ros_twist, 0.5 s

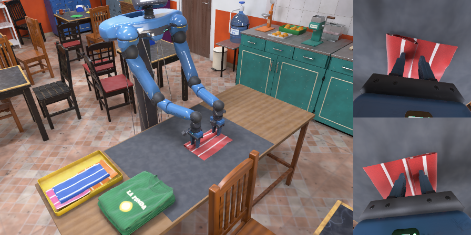R 606 -123 834, -3 0 -100, -100 1 3, 36. L 612 81 833, -3 0 -100, 100 -1 -3, 36. Base. Camera 1590 -1090 1981, -64 53 -56, 66 75 -3

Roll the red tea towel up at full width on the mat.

right_twist: {linear: {x: -0.007, y: -0.001, z: 0.045}, angular: {x: 0.01, y: -0.06, z: 0.00}}
right_gripper: {position: 0.036}
left_twist: {linear: {x: -0.008, y: 0.000, z: 0.044}, angular: {x: -0.01, y: -0.07, z: 0.00}}
left_gripper: {position: 0.036}
cmd_vel: {linear: {x: 0.000, y: 0.000}, angular: {z: 0.000}}
